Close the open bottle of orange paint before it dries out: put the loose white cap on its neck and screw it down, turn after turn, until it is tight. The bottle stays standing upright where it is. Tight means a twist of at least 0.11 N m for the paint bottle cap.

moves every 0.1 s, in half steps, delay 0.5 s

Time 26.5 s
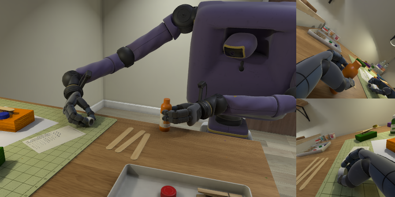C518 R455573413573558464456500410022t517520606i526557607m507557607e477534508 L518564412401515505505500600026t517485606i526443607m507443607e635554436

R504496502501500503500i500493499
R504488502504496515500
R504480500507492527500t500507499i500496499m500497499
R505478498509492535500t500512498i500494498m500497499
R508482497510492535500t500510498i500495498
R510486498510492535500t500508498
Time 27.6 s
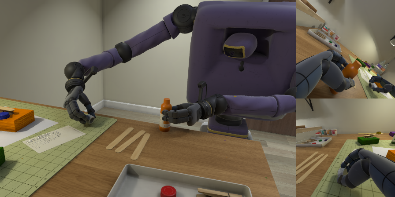C518 R455571413559576473462496408020t518519606i526555607m507556607e473528511 L518564412401515505505500600026t517485606i526443607m507443607e636554436

R512496499509490535500
R511494500508492536500
R512494499510492537500
R512496499510492535500
R512498499510490535500
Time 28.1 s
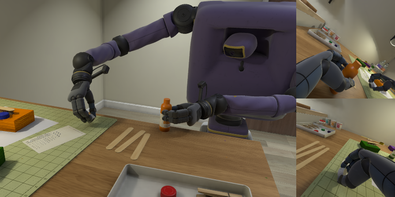C518 R457570413532593484472494404020t518520606i526556607m507556607e470521513 L518564412401515505505500600026t517485606i526443607m507443607e636554436

R512498499509490535500
R512498499509492535500
R512500499510492537500
R512504499510492537500
R512508499509490535500
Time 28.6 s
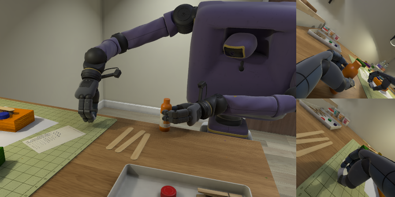C518 R458570412497600495483495402020t517520606i526556607m507556607e469519512 L518564412401515505505500600026t517485606i526443607m507443607e635554436

R511510500508492530500
R507510503507494523500
R505506502503496512500
hold
hold
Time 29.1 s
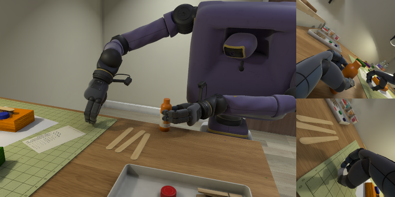C518 R459570412468595502491499400020t517520606i526556607m507556607e470521509 L518564412401515505505500600026t517485606i526443607m507443607e635554436

hold
Rt499504499i500497499m500498499
Rt500501500i500501500m500501500
Rt500498500i500502500m500502500
Rt500496500i500504500m500504500
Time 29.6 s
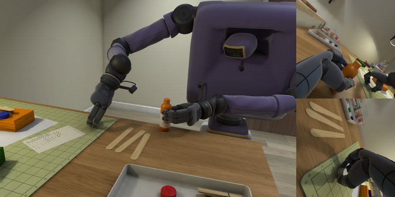C518 R460573412452588504496502400020t517520606i526556607m507556607e471524508 L518564412401515505505500600026t517485606i526443607m507443607e635554436

Rt500490499i500512499m500512499
Rt500487499i500518499m500516499
Rt500493499i500514499m500511499
Rt499497500i500505500m500505500
Rt499501500
Ri500499500m500499500
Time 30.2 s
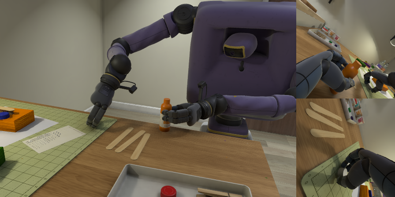C518 R460573412453588504496502400030t517515606i526561607m507561607e471524508 L518564412401515505505500600026t517485606i526443607m507443607e635554436

R499496502501498494500t500501500
R497496503502490481500
R495494502502484470500
R495496502501482468500
R496498500501484468500
R495500502501484468500
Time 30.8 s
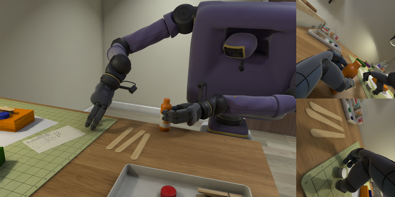C518 R460573412453588504496502400048t517509605i526572606m507572606e471524508 L518564412401515505505500600026t517485606i526443607m507443607e635554436

R496502500502484466500
R496500500502484466500
R499500502501486474500e503504479
hold
hold
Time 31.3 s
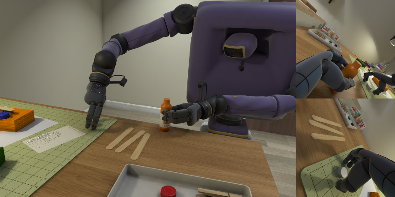C518 R459573412475597501509504401048t517509605i526572606m507572606e469519508 L518564412401515505505500600026t517485606i526443607m507443607e635554436

hold
hold
hold
R504492502t500505500i500495500m500495500
R504490502
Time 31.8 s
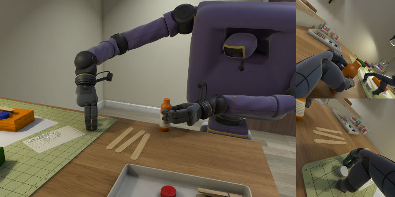C518 R458574412499600501522501402048t517509605i526572606m507572606e469519505 L518564412401515505505500600026t517485606i526443607m507443607e635554436

R504490502t500505500i500495500m500495500
Rt500504500i500495500m500495500
Rt500504500i500495500m500495500
Ri500495500m500495500
Rt500504500i500495500m500495500
Ri500495500m500495500
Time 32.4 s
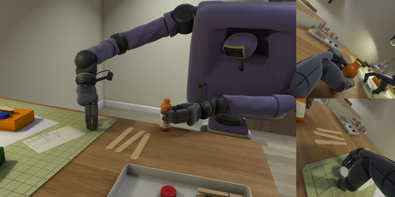C518 R459574412498600501522501402040t517513605i526568606m507568606e469519505 L518564412401515505505500600026t517485606i526443607m507443607e635554436

Rt500504500i500495500m500495500
Rt500504500i500495500m500495500
Rt500501500i500501500m500495500
Rt500499500i500501500m500495500
Rm500495500
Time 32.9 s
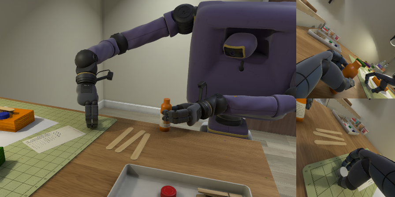C518 R459573412498600501522501402027t517518605i526560606m507560606e469519505 L518564412401515505505500600026t517485606i526443607m507443607e635554436

hold
Rm500494500
hold
R505492502
R521472503497496501500t500502500i500499500m500499500
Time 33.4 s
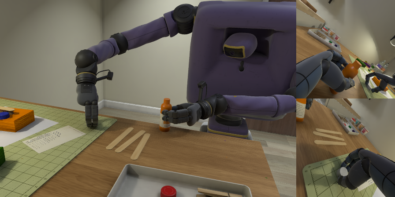C518 R459573412498600501522501402023t517518606i526556607m507556607e469519505 L518564412401515505505500600026t517485606i526443607m507443607e635554436

R536450503497490503500t501516497i500490496m500494498
R548430506497486503500t503529491i500482491m500489496
R554422507495486502500t505537485i500476487m500486494
R559418505493486501500t505535485
R565420503494484504500t506535485i500475487m500485494
R575430503494482504500t505529489i500479489m500488495
R586446504492480503500t505525491i500482491m500490496
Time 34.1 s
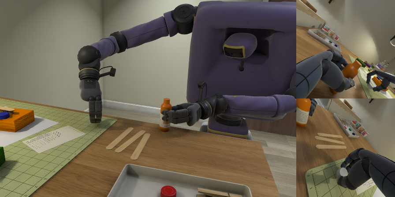C518 R464566412497600499527500404019t516520605i526554607m507554607e467515508 L518564412401515505505500600026t517485606i526443607m507443607e635554436

R592466504492480503500
R595482503491478505500
R600494501491478505500
R600498501492480503500
R592496500492482503500
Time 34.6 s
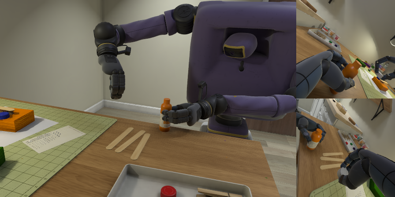C518 R481547413495600492541495409017t515521605i526553606m507553606e466510510 L518564412401515505505500600026t517485606i526443607m507443607e635554436

R580496498492482503500
R559504500495488502500
R539512500497494501500t506526491
R520508500500496500500
hold
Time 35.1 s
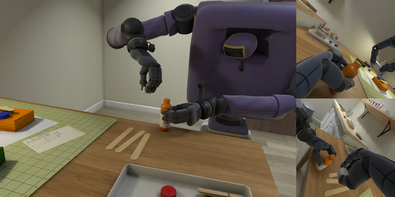C518 R507544413493598484557490419017t515521605i526553606m507553606e467515505 L518564412401515505505500600026t517485606i526443607m507443607e635554436

hold
hold
hold
R501502503
R501508503
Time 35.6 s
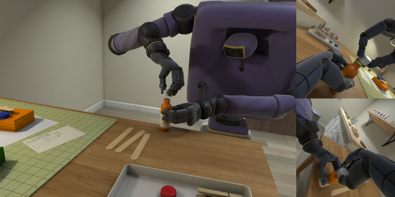C518 R518546412494598480564489424017t516520605i526553606m507553606e469519501 L518564412401515505505500600026t517485606i526443607m507443607e635554436

R502508501501492503500
R504504502500482504500
R503500499499472506500
R501500498501466507500
R501498498503464508500
R503498499503464508500
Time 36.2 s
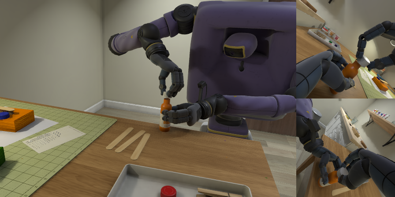C518 R517547412494598480565489425017t516520605i526553606m507553606e469519502 L518564412401515505505500600026t517485606i526443607m507443607e635554436

R503500499506466507500
R501500498509468504500
R499498497515470500500
R499498497521472498500
R501500498523472497500
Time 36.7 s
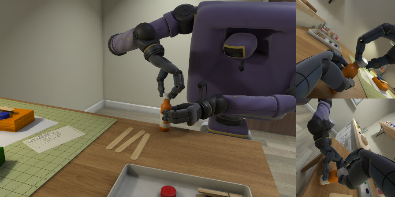C518 R517548412493598480584494446017t516520605i526553606m507553606e470519498 L518564412401515505505500600026t517485606i526443607m507443607e635554436

R500500500522474499500
R502498501513484499500
hold
R501498503
hold
